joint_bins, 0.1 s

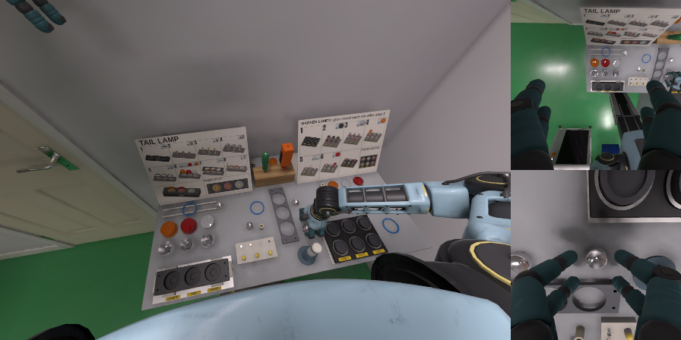R joints 56 68 -104 121 -130 60 66, 300 -259 44, 0 0 -100, -100 0 0, 41, tips 18 -29 131, 19 29 131, -19 29 131, -19 -29 131. L joints 148 24 -135 48 -43 115 -76, 490 285 647, 0 0 -100, 0 -100 0, 112, tips 19 66 131, 19 -66 131, -19 -66 131, -19 66 131. Torso joints 873. Base. Head -10 54. Camera 125 -14 714, 58 -11 -81, -18 -98 0

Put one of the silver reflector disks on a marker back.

126 125 127 123 126 125 129 74 128 128 128 128 128 128 128 128 128 128 128 128 128 128 128 128 128 128 128 255 128 128 128 128 128 128 128 128 128 128 128 128 128 128 128 128 128 128
